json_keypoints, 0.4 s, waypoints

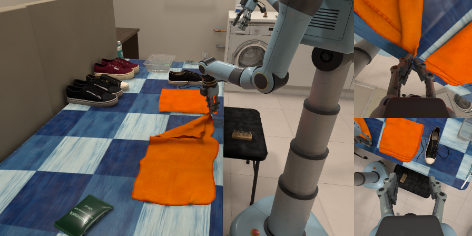R 620 -191 1118, 18 39 -90, 94 -35 3, 75. L 413 153 798, -1 -18 -98, 100 -9 0, 3. Camera -406 967 1391, 70 -52 -49, -59 -81 1
{"right": {"points": [598.8, -237.9, 1226.5, 575.5, -174.3, 1116.7, 664.3, -207.2, 1119.7]}, "left": {"points": [414.5, 175.0, 915.7, 424.1, 152.0, 797.8, 401.7, 154.1, 797.7]}}

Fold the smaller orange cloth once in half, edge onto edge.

{"right": {"points": [598.7, -238.0, 1226.6, 575.3, -174.3, 1116.9, 664.1, -207.1, 1119.8]}, "left": {"points": [422.9, 167.7, 892.8, 431.6, 146.3, 774.6, 411.6, 147.4, 774.6]}}
